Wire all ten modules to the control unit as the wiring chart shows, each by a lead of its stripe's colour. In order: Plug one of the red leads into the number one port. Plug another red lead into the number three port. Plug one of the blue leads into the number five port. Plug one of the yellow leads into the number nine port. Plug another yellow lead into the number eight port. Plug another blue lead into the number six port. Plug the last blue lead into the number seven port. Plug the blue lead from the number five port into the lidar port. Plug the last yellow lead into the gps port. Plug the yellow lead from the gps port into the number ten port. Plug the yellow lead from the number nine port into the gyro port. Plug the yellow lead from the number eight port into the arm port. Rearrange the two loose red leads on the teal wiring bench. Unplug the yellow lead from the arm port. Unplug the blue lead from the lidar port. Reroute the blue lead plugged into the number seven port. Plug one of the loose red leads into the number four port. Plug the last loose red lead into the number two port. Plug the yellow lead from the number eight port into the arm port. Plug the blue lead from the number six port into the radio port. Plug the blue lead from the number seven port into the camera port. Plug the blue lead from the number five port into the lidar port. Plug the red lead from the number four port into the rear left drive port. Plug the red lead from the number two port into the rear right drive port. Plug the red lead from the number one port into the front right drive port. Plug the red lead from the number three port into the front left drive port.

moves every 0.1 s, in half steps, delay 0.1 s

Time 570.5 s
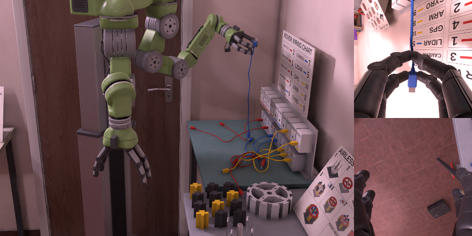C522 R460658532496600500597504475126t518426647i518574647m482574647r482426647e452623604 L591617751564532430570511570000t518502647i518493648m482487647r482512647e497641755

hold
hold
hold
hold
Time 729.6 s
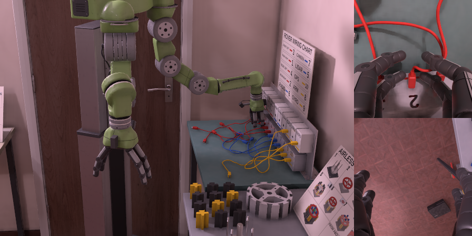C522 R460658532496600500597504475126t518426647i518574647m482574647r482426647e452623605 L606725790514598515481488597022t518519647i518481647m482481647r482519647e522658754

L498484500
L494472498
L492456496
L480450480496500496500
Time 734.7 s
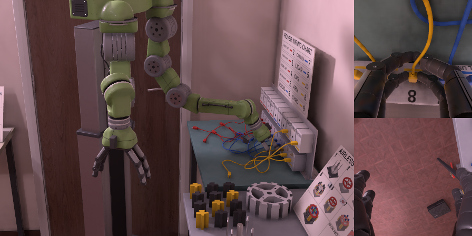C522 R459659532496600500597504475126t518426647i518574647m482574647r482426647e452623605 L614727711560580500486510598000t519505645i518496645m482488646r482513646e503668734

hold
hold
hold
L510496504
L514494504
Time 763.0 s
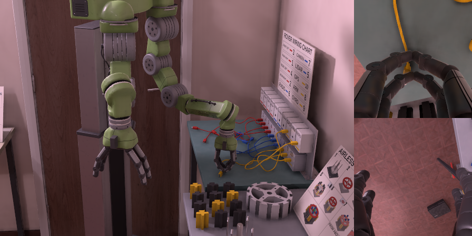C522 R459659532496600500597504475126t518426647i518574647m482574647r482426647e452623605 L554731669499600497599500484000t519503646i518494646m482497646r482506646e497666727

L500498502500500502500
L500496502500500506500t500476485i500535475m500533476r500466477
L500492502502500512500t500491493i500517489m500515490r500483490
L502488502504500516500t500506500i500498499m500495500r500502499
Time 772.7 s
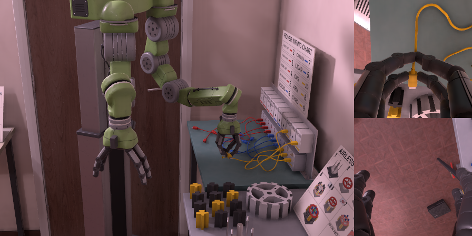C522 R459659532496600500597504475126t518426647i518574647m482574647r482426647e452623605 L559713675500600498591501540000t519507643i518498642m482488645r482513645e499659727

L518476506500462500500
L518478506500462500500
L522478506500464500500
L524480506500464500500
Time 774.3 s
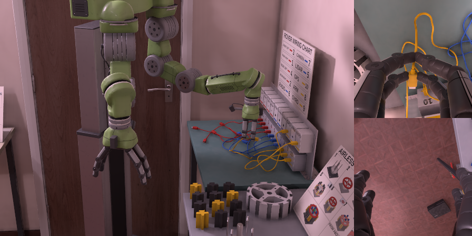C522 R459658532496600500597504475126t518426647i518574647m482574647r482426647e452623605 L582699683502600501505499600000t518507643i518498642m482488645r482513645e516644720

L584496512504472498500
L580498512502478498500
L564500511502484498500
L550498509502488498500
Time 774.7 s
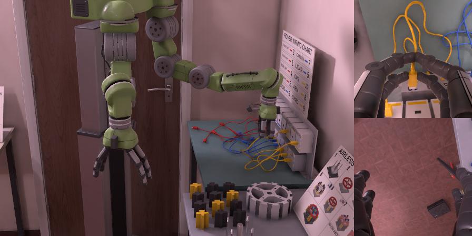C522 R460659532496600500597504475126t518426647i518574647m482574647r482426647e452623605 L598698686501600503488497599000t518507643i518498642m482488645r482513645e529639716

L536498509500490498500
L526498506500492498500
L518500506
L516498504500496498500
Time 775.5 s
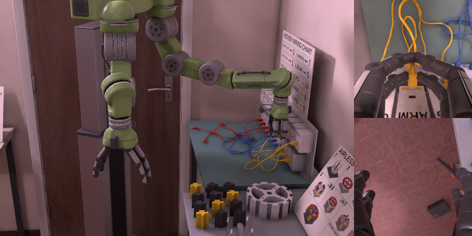C522 R460659532496600500597504475126t518426647i518574647m482574647r482426647e452623605 L607699687501600505480496598000t518507643i518498642m482488645r482513645e537634715

hold
hold
hold
L500500502500498500500
hold
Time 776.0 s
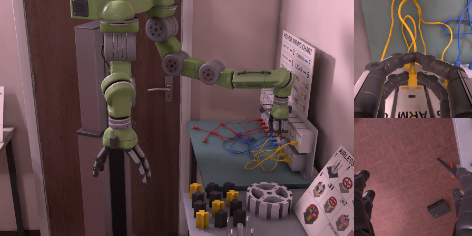C522 R459659532496600500597504475126t518426647i518574647m482574647r482426647e452623605 L607698687501600505480496598000t518507643i518498642m482488645r482513645e537634715

L502498504
L504498504500500498500
L508500504500500496500
L512500504
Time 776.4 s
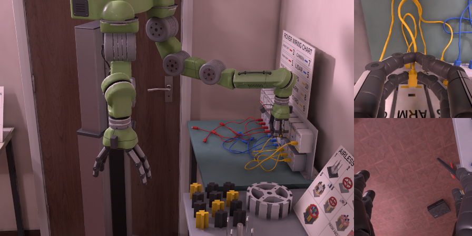C522 R459659532496600500597504475126t518426647i518574647m482574647r482426647e452623605 L608699687502600505479496598000t518507643i518498642m482488645r482513645e538634715

L512500504498500496500
L510498504
L506500504
hold
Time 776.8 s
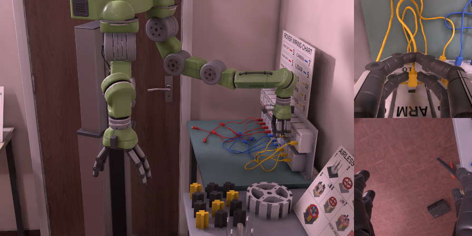C522 R459659532496600500597504475126t518426647i518574647m482574647r482426647e452623605 L611699687504600504479497598000t518507643i518498642m482488645r482513645e539634715

Le506512496
hold
hold
hold
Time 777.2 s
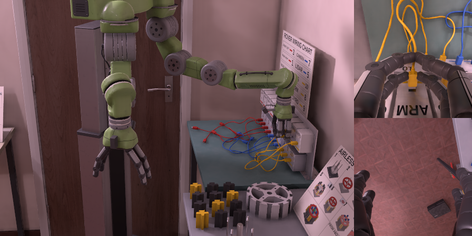C522 R459659532496600500597504475126t518426647i518574647m482574647r482426647e452623605 L611699687504600504479497598000t518507643i518498642m482488645r482513645e539635715

L502498504
L504498504
L504498504
L504498504500500500500
L506498504
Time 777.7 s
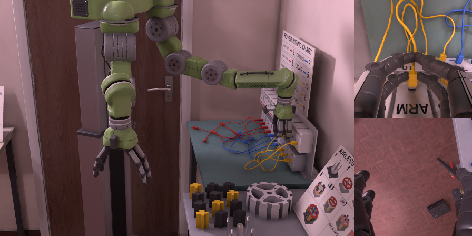C522 R459659532496600500597504475126t518426647i518574647m482574647r482426647e452623605 L612699687504600504480497598000t518507643i518498642m482488645r482513645e540634714

hold
L502498504500500500500
hold
hold
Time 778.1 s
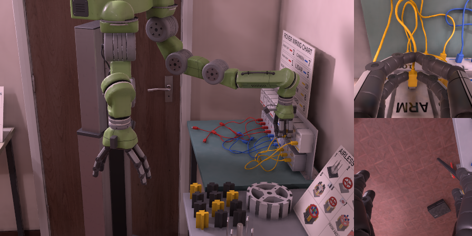C522 R459659532496600500597504475126t518426647i518574647m482574647r482426647e452623605 L613699688503600504480496598000t518507643i518498642m482488645r482513645e541634714

hold
L502498502
hold
L504498502
hold
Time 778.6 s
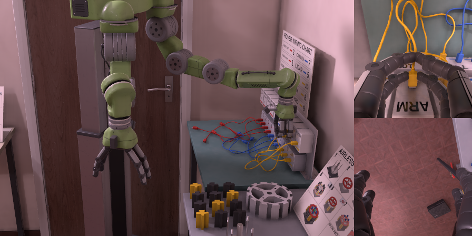C522 R459658532496600500597504475126t518426647i518574647m482574647r482426647e452623605 L613699687503600504479496598000t518507643i518498642m482488645r482513645e541633714

L504500504
hold
hold
hold
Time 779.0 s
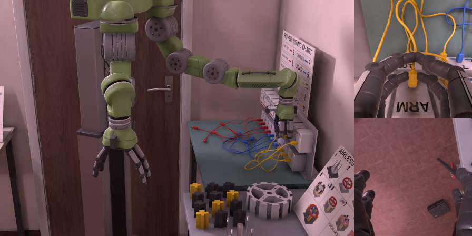C522 R459659532496600500597504475126t518426647i518574647m482574647r482426647e452623605 L613699687503600504480496598000t518507643i518498642m482488645r482513645e542633714

L504496502
hold
L506496504
L508496504
L510496504500500498500
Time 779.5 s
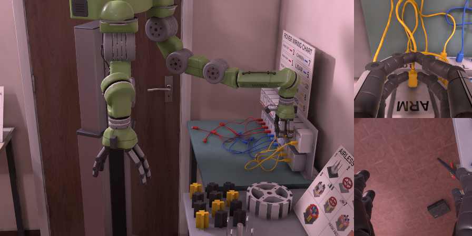C522 R459658532496600500597504475126t518426647i518574647m482574647r482426647e452623605 L614699687503600504480496598000t518507643i518498642m482488645r482513645e542633714

L512496504
L514496504
L514496504
L512496504
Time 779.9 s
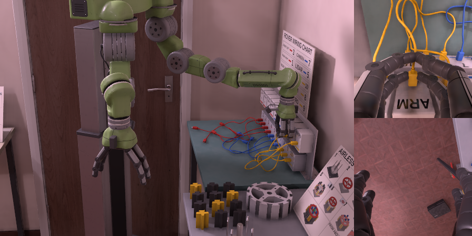C522 R459659532496600500597504475126t518426647i518574647m482574647r482426647e452623605 L615699687503600505480496598000t518507643i518499642m482488645r482513645e543632713

L512494504
hold
hold
hold
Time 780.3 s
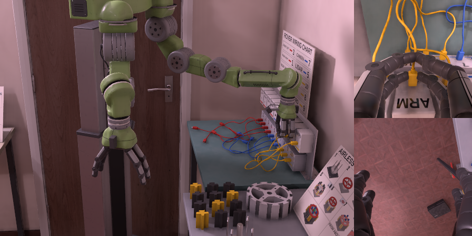C522 R459659532496600500597504475126t518426647i518574647m482574647r482426647e452623605 L615699688503600505480496598000t518507643i518499642m482488645r482513645e544631713

hold
L510496504
L508496504
L506496504
L504498502
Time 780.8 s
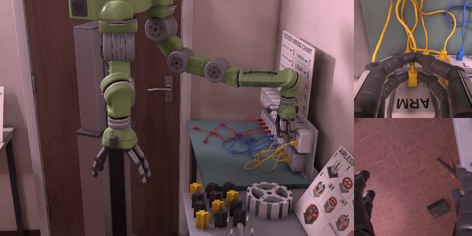C522 R459658532496600500597504475126t518426647i518574647m482574647r482426647e452623605 L615699688503600505480496598000t518507643i518499642m482488645r482513645e544632713

L500498502
L498498502
L496498502
hold
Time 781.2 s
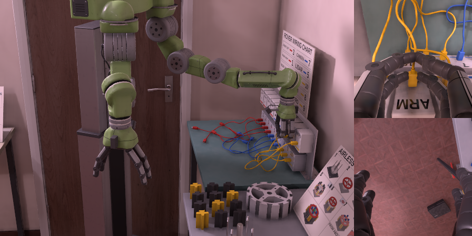C522 R460658532496600500597504475126t518426647i518574647m482574647r482426647e452623605 L615699688504600505479496598000t518507643i518499642m482488645r482513645e542633714

L496500502
hold
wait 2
L494498502
L492498502
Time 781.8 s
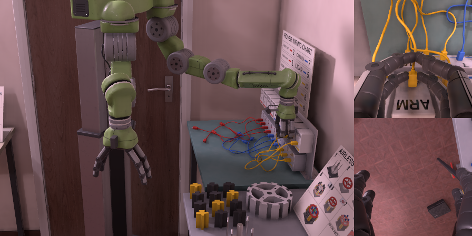C522 R460658532496600500597504475126t518426647i518574647m482574647r482426647e452623605 L615699688504600505479496598000t518507643i518499642m482488645r482513645e542633714

hold
hold
hold
Lt500480489i500526482m500537477r500463477
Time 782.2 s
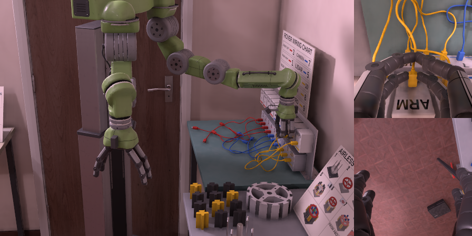C522 R460658532496600500597504475126t518426647i518574647m482574647r482426647e452623605 L614699688504600505479496598000t518507643i518499642m482488645r482513645e541633714

Lt500492496i500510494m500522490r500478490
Lt500506502i500491503m500502499r500498499
Lt500512503i500483504m500494501r500506501
Lt500512503i500483504m500494500
Li500489503m500494501r500505501
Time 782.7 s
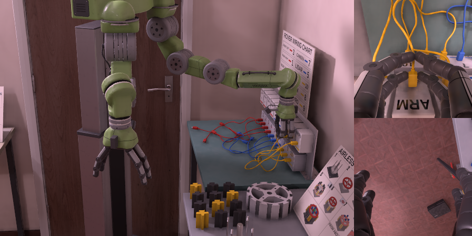C522 R459659532496600500597504475126t518426647i518574647m482574647r482426647e452623605 L614699687504600505479496598010t518514646i518489645m482485646r482516646e541633714

Lm500497500r500502500
Lm500499500
Lm500501500
hold
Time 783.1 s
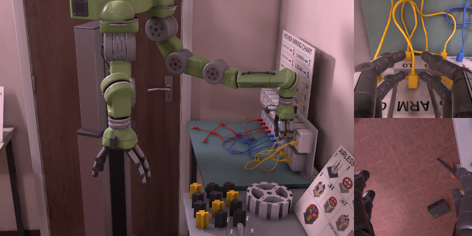C522 R459659532496600500597504475126t518426647i518574647m482574647r482426647e452623605 L614699687504600505480496598022t518519647i518481647m482481646r482519647e541633714

hold
L498494502
L496490502
L496488502
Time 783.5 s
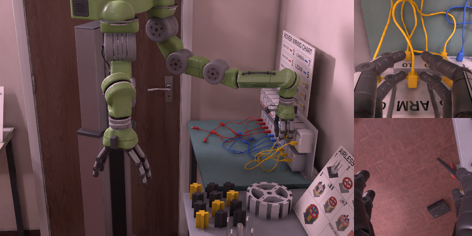C522 R459659532496600500597504475126t518426647i518574647m482574647r482426647e452623605 L614699687504600505479496598022t518519647i518481647m482482647r482519646e541633714

L496484506
L496476508
L494476518498500500500
L495484536
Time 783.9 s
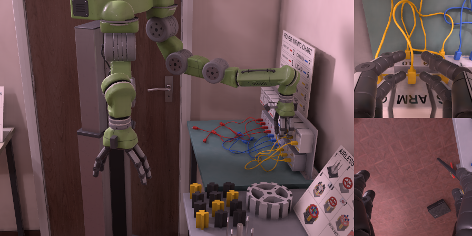C522 R459659532496600500597504475126t518426647i518574647m482574647r482426647e452623605 L613695688504600504480497598022t518519647i518481647m482482647r482519646e540632715

L495494548496502498500
L495496552
L495498550
L495500542498500500500
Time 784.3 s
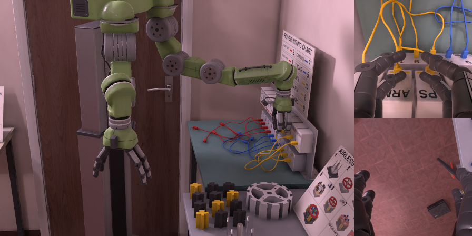C522 R459658532496600500597504475126t518426647i518574647m482574647r482426647e452623605 L612693697505600502480499598022t518519647i518481647m482482647r482519646e537636721

L497506534496500500500
L498514522
L500518514
L500518506
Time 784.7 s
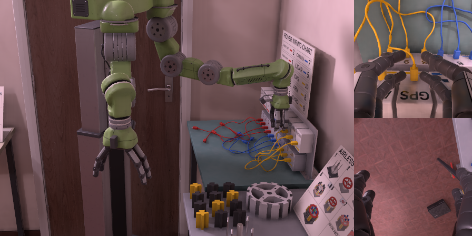C522 R459659532496600500597504475126t518426647i518574647m482574647r482426647e452623605 L612695703505600500481501598022t518519647i518481647m482482647r482519646e536638724

L500516504
L500512502500500498500
L498510502
L496506504
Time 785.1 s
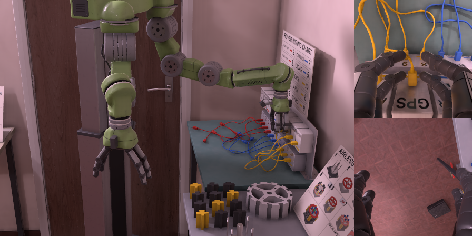C522 R459659532496600500597504475126t518426647i518574647m482574647r482426647e452623605 L613699703506600500480501598022t518519647i518481647m482482647r482519646e536639724

L498502504
hold
hold
Lt500497500i500504500m500503500r500498500
Lt500495500i500506500m500505500r500495500e506510496
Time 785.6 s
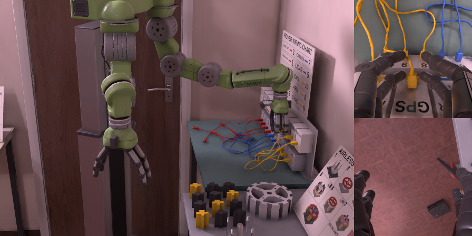C522 R459659532496600500597504475126t518426647i518574647m482574647r482426647e452623605 L613699703506600500481501598021t518519647i518482647m482482647r482519646e536640724

L498498500t500495500m500505500
Lt500495500i500506500m500505500r500495500
L498500502t500495500i500506500m500505500r500499500
Lt500495500i500506500m500501500r500500499
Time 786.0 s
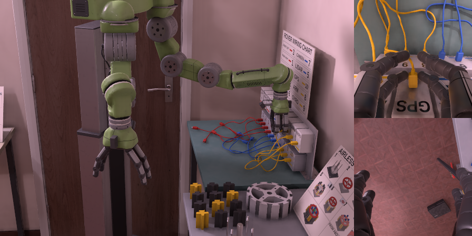C522 R459659532496600500597504475126t518426647i518574647m482574647r482426647e452623605 L613699703506600500481501598007t518512647i518489647m482486647r482515647e536640724

Lt500495500i500506499m500500499r500500499
Lt500495500i500505499
Lt500497500i500502499m500502499
Lt500493496i500511495m500513495r500489496
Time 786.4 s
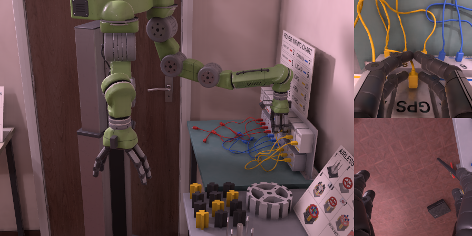C522 R459659532496600500597504475126t518426647i518574647m482574647r482426647e452623605 L613700703506600500481501598000t518507647i518493647m482486647r482516646e536640724

Lt500484490i500525485m500528487r500474488
Lt500475483i500537473m500539475r500462477
Lt500473482i500539470m500541472r500460474
Lt500474483i500538471r500460474
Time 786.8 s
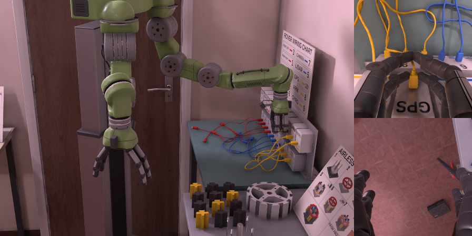C522 R459659532496600500597504475126t518426647i518574647m482574647r482426647e452623605 L613700703506600500481501598000t518505645i518496645m482489646r482514646e536640724

hold
L502498504
L504496504
L506496504
L508496504
L512496504
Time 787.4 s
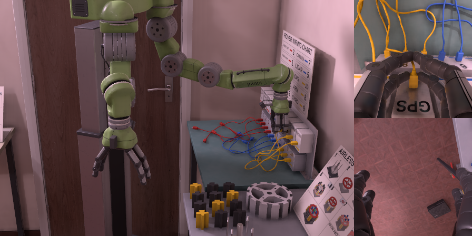C522 R459659532496600500597504475126t518426647i518574647m482574647r482426647e452623605 L613699703506600500481501598000t518505645i518496645m482489646r482514646e537640724

L514496504
hold
hold
hold
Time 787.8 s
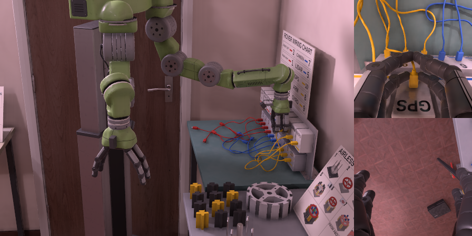C522 R459659532496600500597503475126t518426647i518574647m482574647r482426647e452623605 L613699703505600501481500598000t518505645i518496645m482489646r482514646e538639724

hold
L510496504
L508496504
L506498504
L504498504
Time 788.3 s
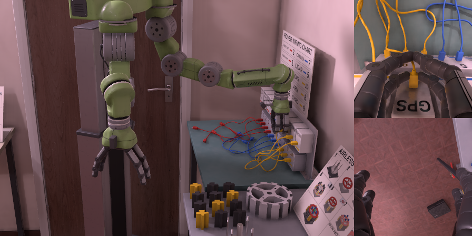C522 R459659532496600500597504475126t518426647i518574647m482574647r482426647e452623605 L613699703505600501481501598000t518505645i518496645m482489646r482514646e537639724

L502498504t500474483
L500498504500500500500
L498498504
L496500504
